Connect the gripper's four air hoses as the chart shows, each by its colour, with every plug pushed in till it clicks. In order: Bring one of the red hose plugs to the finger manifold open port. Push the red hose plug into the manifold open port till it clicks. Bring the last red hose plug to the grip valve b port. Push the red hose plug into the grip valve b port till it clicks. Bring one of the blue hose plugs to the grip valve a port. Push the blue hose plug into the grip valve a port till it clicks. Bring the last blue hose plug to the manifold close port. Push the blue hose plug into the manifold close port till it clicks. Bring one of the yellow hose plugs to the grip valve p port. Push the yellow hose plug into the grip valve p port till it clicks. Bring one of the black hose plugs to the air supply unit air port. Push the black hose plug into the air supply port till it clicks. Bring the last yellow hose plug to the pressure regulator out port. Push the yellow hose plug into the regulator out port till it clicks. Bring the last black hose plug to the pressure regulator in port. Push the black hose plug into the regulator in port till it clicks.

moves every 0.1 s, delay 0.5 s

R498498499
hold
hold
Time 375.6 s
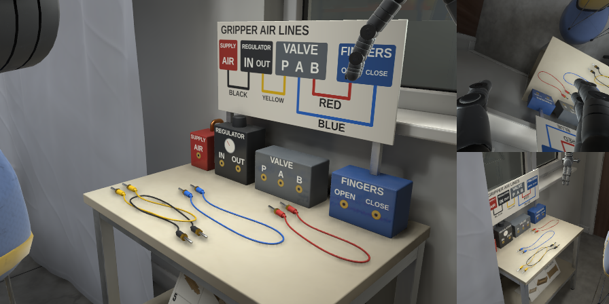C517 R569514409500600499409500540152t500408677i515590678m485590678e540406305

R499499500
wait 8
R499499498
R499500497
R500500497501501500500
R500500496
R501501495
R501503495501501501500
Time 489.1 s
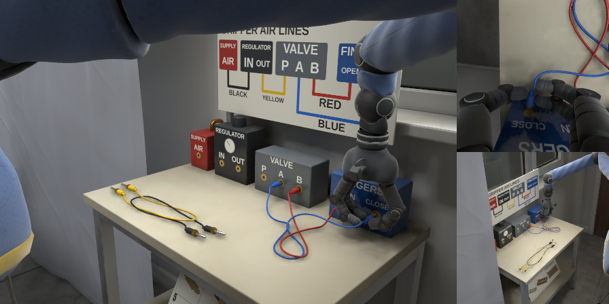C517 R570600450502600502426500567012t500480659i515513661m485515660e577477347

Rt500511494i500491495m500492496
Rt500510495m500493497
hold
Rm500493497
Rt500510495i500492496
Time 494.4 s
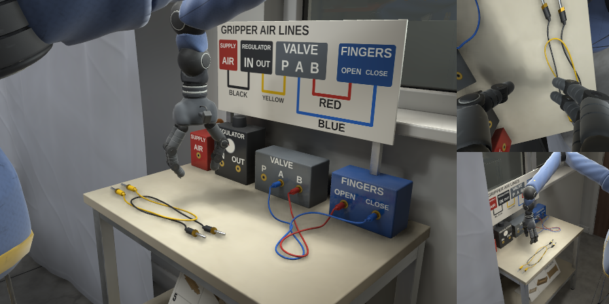C517 R475583500500600500410500457072t500452677i515546678m485547678e546455430

R458511525500490500500e466511531
R464512521501495500500e470513526
R473514515501498500500e477514520
R483514509e488513512
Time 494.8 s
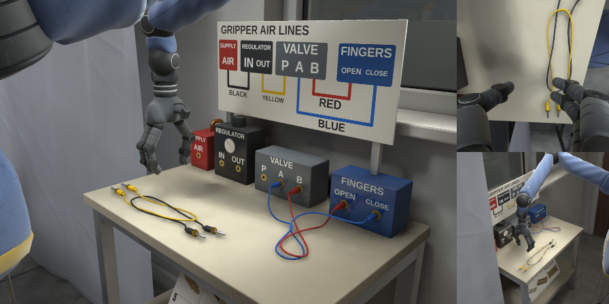C517 R455585512500600499431500427072t500452677i515546678m485547678e529454448

R492511505e494511507
R497505501
hold
hold
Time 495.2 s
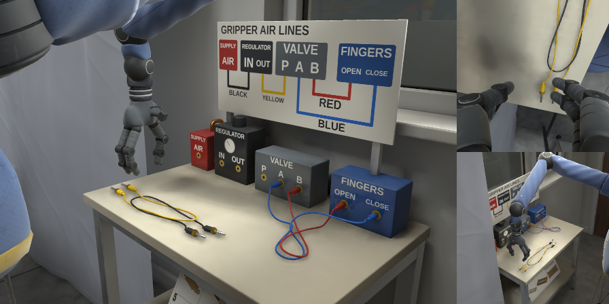C517 R437590523500600499444499417072t500452677i515546678m485547678e514457461

hold
hold
hold
hold
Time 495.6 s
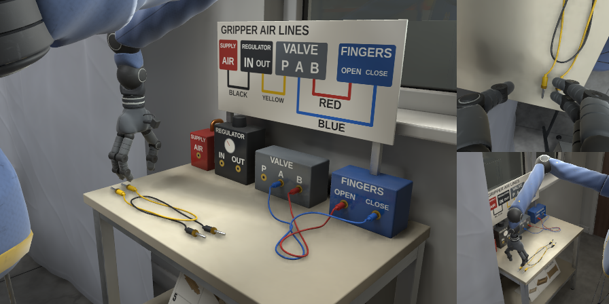C517 R433595525500600499444500417072t500452677i515546678m485547678e509460465

R499506499500499500500
R498513499500498500500
R498517499
R499515500
R499512499
R499508499
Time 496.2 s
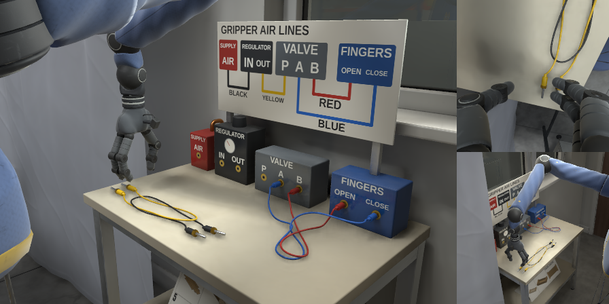C517 R433594525500600500444500417072t500452677i515546678m485547678e510460465

hold
hold
R499499500
hold
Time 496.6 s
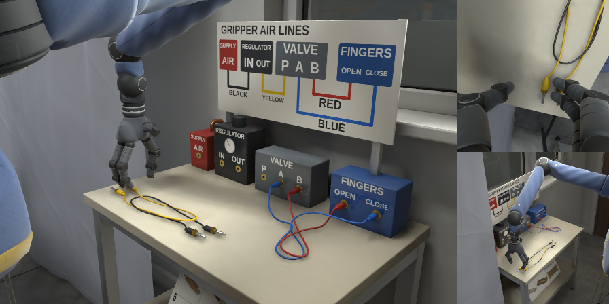C517 R433601525500600500445500416072t500452677i515546678m485547678e509465467

Rt500501497i500498497m500498497
R499501500t500507490i500490485m500490485
R499504499t500511485i500488483m500488482
R499506499t500512485i500489487m500490486
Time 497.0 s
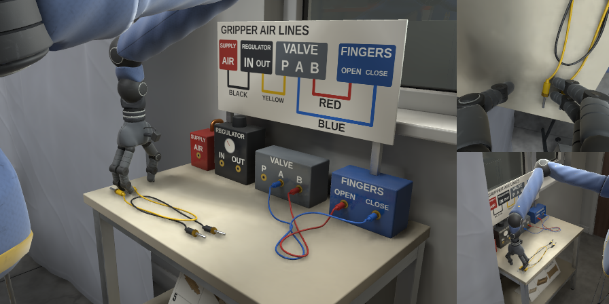C517 R433603525500600500445500416072t500452677i515546678m485547678e509467467

R499505500t500509491i500490495m500490494
R499504500i500490499m500490499
R499503499t500503499i500494500m500495500
R499502499t500504500i500495500m500495500
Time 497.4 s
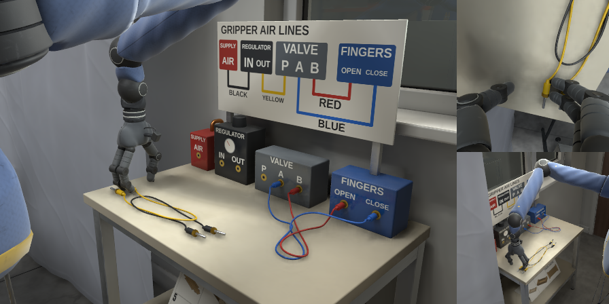C517 R433604525500600500445500416065t500455673i515542673m485542674e509467467

Rt500505501
R499500500t500503500i500500499m500500499
Rt500504499i500499499m500499499
R499501499i500499499
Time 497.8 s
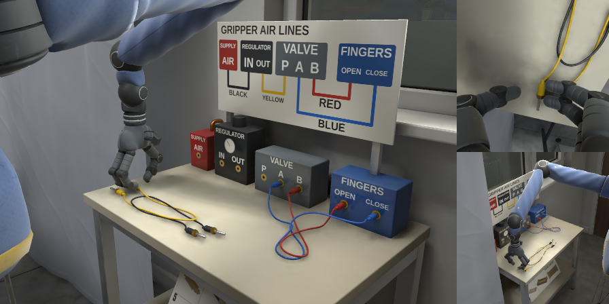C517 R433606525500600500445500416037t500468658i515528660m485528660e509469467

R499501499t500503499
R499502500i500498500m500498500
R499502500t500502500i500498500
R499502499t500503499i500497499m500497499
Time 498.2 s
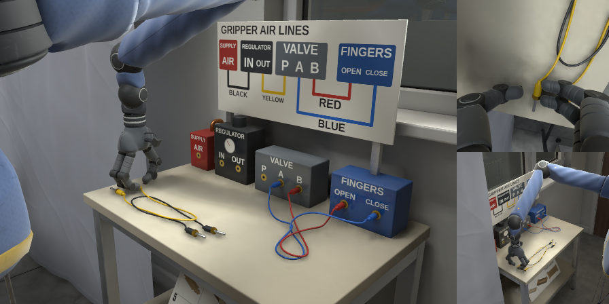C517 R433607525500600500445500416029t500473659i515524660m485524660e509469467

Rt500499501i500501501m500500501
R499500500m500501501
hold
Ri500502502
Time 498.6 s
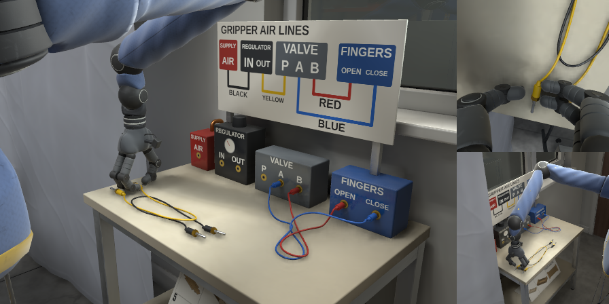C517 R433608525500600500445500416025t500476657i515523659m485523659e509470468

Rt500504501i500496501m500496501
hold
Rt500505501
Rt500504500i500495500m500495500
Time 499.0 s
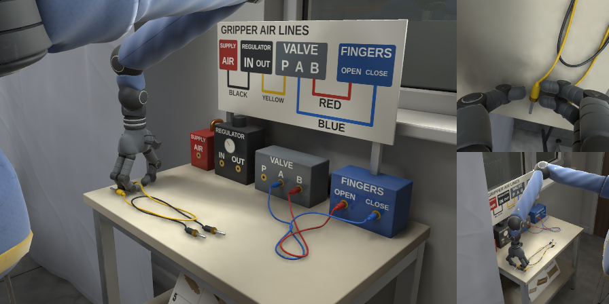C517 R433609525500600500445500416023t500477658i515522659m485522659e509471468

Ri500495500m500495500
Rt500503500m500495500
Rt500498500i500501500m500495500
Rt500501499i500498499m500498499
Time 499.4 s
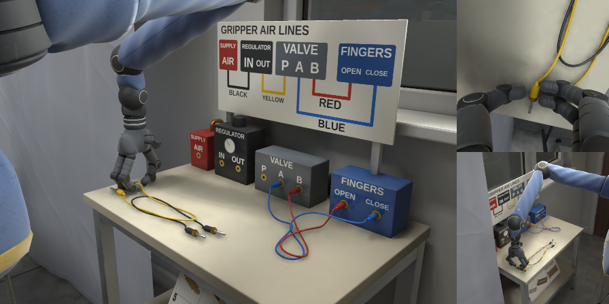C517 R433609525500600500446500416019t500479658i515520660m485520660e509471468

Rt500505497i500495498m500496498
Rt500509496i500493497m500495497
hold
Ri500494498m500494498
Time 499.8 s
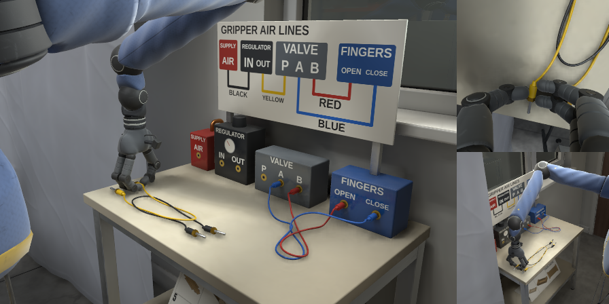C517 R433609525500600500445500416011t500482658i515515660m485515660e509471468

hold
hold
R499495499t500508496i500493497m500494497e499497500
R499489499e501492498
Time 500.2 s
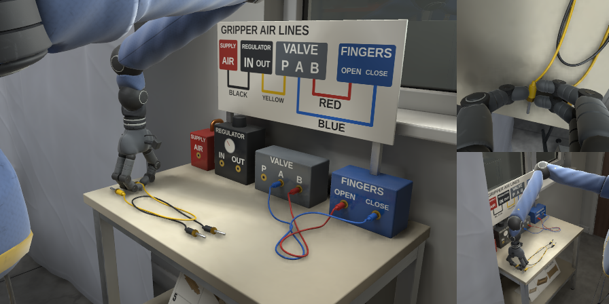C517 R433609525500600500446500416009t500483658i515514659m485513659e509471468

R500481499e501488497
R501477499
R503477498
R504481498
R503489498
hold
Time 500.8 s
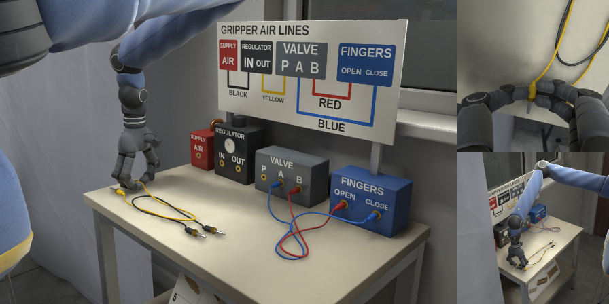C517 R433607525500600500445500416008t500483658i515514659m485513660e509469467

hold
hold
R511490494500503500500
R524482488500507500500
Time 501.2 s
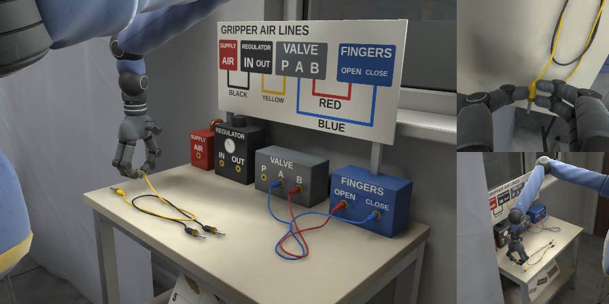C517 R434598525500600500445500416008t500483658i515514659m485513659e511463465

R537480482500517500500e532491474
R543484477499527499500e537496470
R546489477498536499500e539502468
R546493478498542499500e536507469
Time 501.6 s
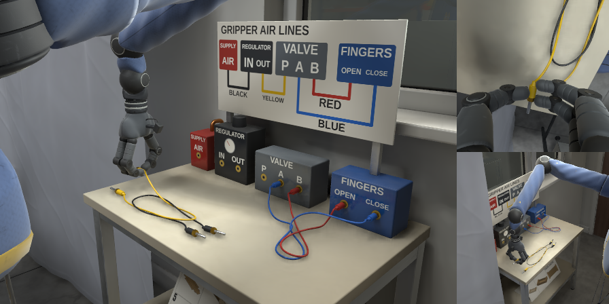C517 R435597524500600500445500416008t500483658i515514659m485513659e511462465

R544496478497545499500e536511468
R543498478497545500500e533512468
R543501478497545500500e533513466
R545504478498545500500e532515464
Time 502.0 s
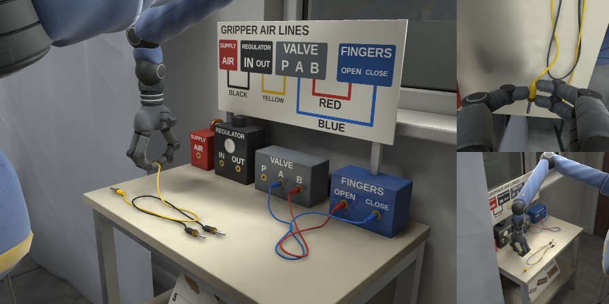C517 R449590517500600500427500432008t500483658i515514659m485513659e524459454

R546508479498541500500e531517463
R546512480498536500500e529518463
R543515485498526500500e523517469
R535517491499515500500e515515479
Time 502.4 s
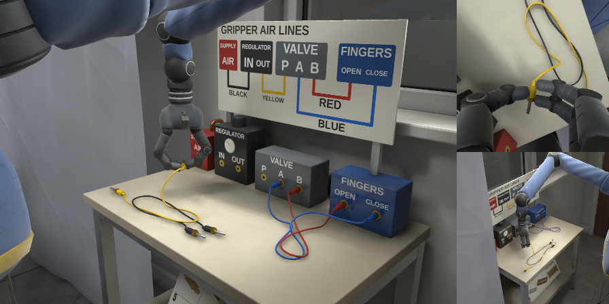C517 R469589508500600497401499490008t500483658i515514659m485513659e540462440

R525514499500507499500
R517509505500503499500
R508503505
hold
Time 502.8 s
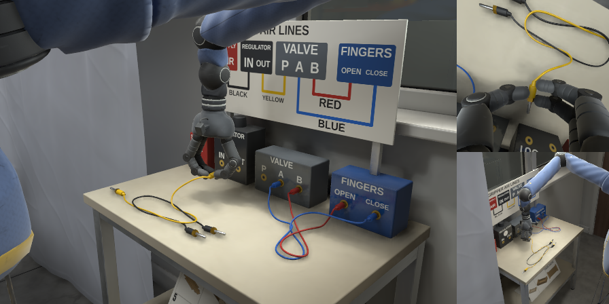C517 R489592499497600495413499549008t500483658i515514659m485513659e554468423

hold
hold
hold
hold
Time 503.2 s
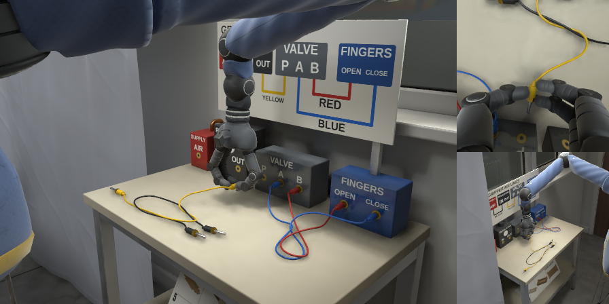C517 R502599498496600495421500562008t500483658i515514659m485513659e558473418

hold
R513498514t500510495i500492496m500492496
R526498526501500500500t500511494i500491496m500491496
R523498523i500490496
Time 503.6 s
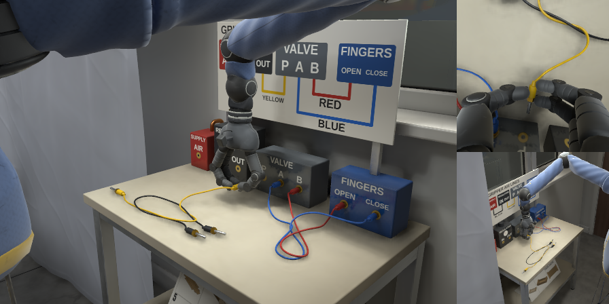C517 R502599499496600495421500562008t500483658i515514659m485513659e558473418

R514499513501500499500t500511494e497499505
R507498507m500490495
R505498506502500498500
R505499506503500497500t500509496i500493497m500493497
R506499506504500497500t500508496
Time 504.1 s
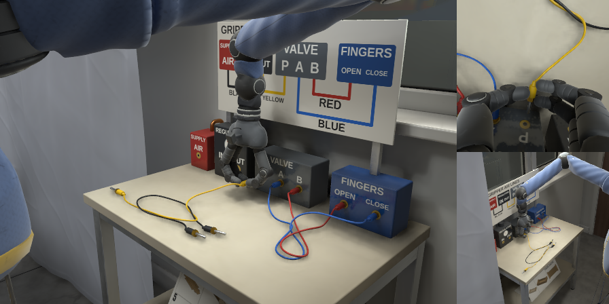C517 R509599506496600495421500562007t500484658i515514659m485513660e558473419

R506497506504500497500t500509495i500492496
R505497506504500497500t500509495
R504497505t500510495m500492496
R502498502501500499500t500511494i500491495m500491495
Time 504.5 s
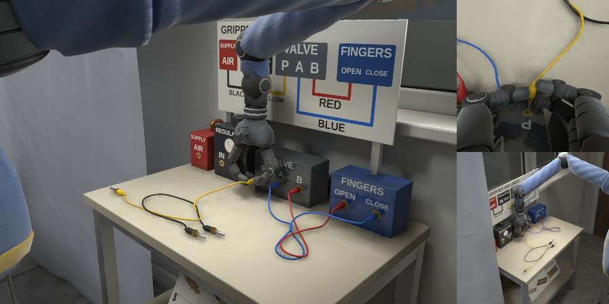C517 R513599509497600497421500562007t500484658i515514660m485513660e557472420

Rt500513493i500490495m500490495
hold
Rt500512493
R499498501t500508495i500493496m500494496
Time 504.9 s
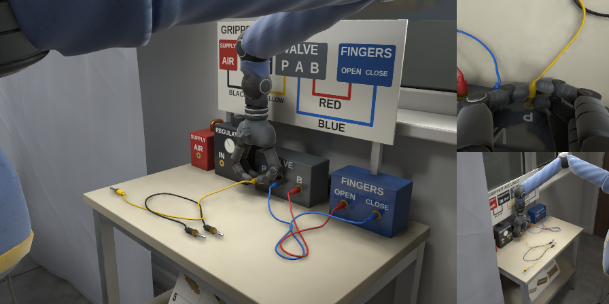C517 R516599512501600502421500562008t500483658i515514660m485513660e557472419

R498498500t500501498i500500499m500501499
R496499497500501500500t500496500i500505500m500506500
R493499494500503500500t500496500i500506500m500507500
R491500492500504500500t500496500i500506500m500507500
R491500492500504500500t500498500m500503500
R494500495i500503500
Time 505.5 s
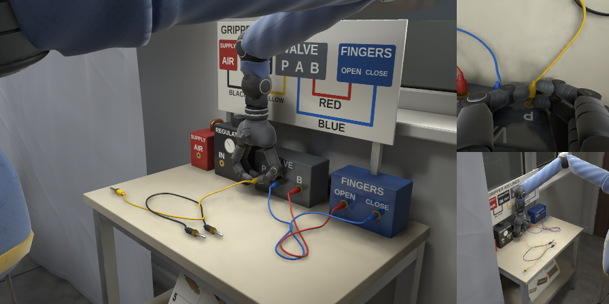C517 R516599512502600502421500562007t500483659i515514660m485512660e557472419

hold
R499499499t500501500i500501501m500499500
Ri500500501
Ri500499501
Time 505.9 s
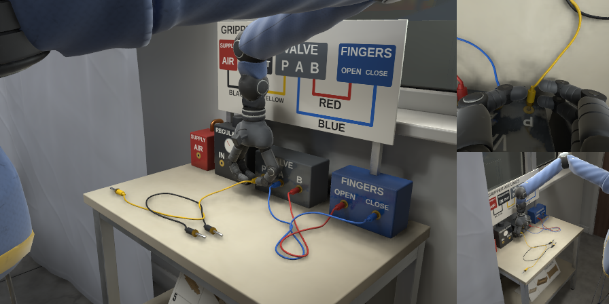C517 R513600510502600502424500565018t500479658i515520660m485520660e558473418

Ri500498500
Rt500504500i500495499m500495500
Ri500494499
Rt500504500m500495500
Rt500498500i500495500m500495500
Ri500495500m500495500
Ri500495500m500501500
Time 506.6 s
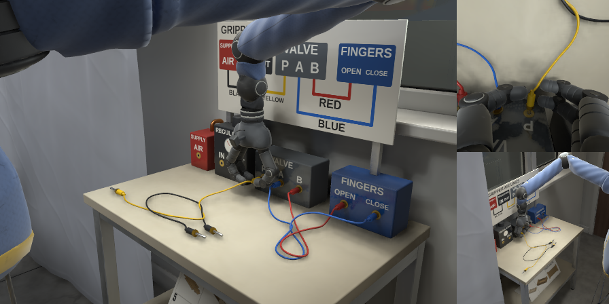C517 R513600509502600502425500566019t500479658i515521661m485519660e558473418

Ri500495500m500502500
Ri500494500
Ri500494500
Ri500494499
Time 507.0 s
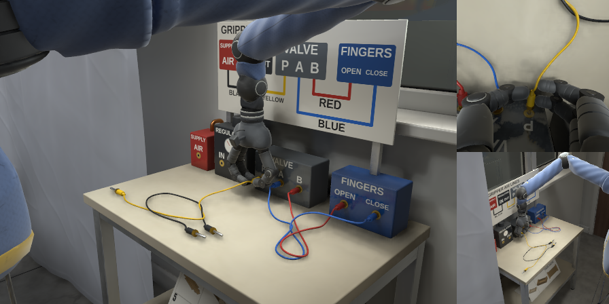C517 R513600509502600502425500566011t500482659i515516660m485514660e558473418

Ri500494499
Ri500494499
Rt500503499i500498498m500498499
Rt500507497i500496497m500495498
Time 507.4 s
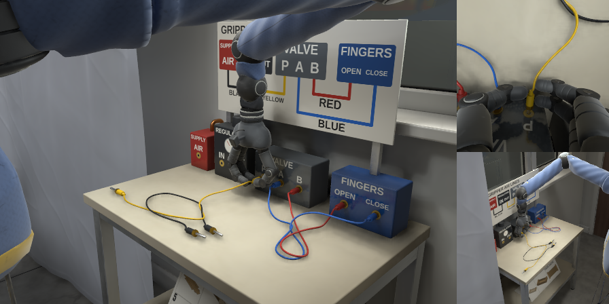C517 R513600509502600502425500566011t500479659i515512661m485514660e558473418

Rt500511496i500493496m500492497
Rt500511495i500492496m500493497
Ri500492496m500493497
Rt500510495
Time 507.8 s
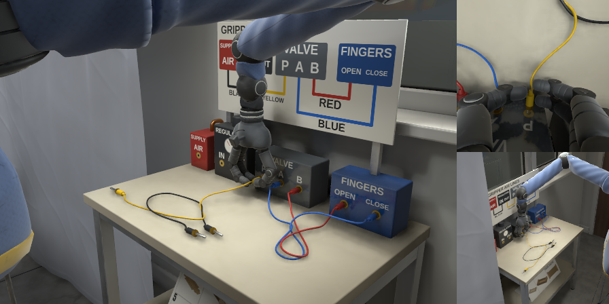C517 R513600509502600502425500566009t500479659i515507661m485515660e558473418

hold
Ri500493496
Ri500492496m500492496
hold
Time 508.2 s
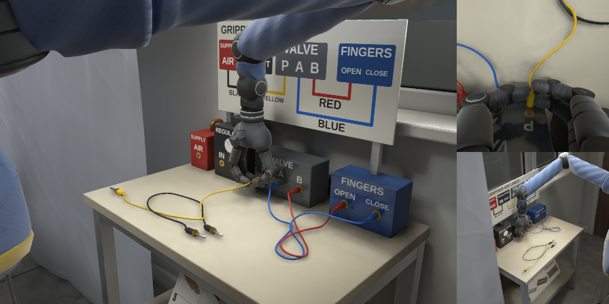C517 R513600509502600502425500566004t500483658i515506659m485512659e558473418

R501499502
R503499504
R505498506
R507498508
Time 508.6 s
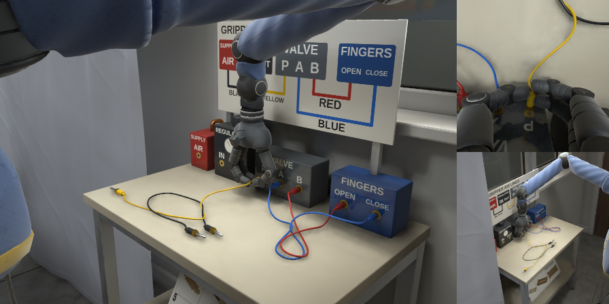C517 R513600509502600502425500566003t500483658i515505659m485512659e558473418

R509499509
R509499509
R507498507e498499503
R506498506m500492497e498499503
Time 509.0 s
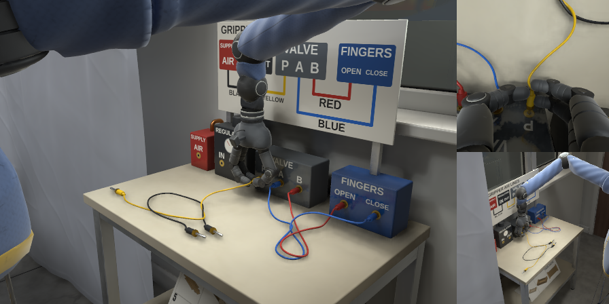C517 R513600509502600502425500566003t500483658i515505659m485512659e558473418

R504498505e499501502
R502499503e500500500
R500499501e500501500
R499499500
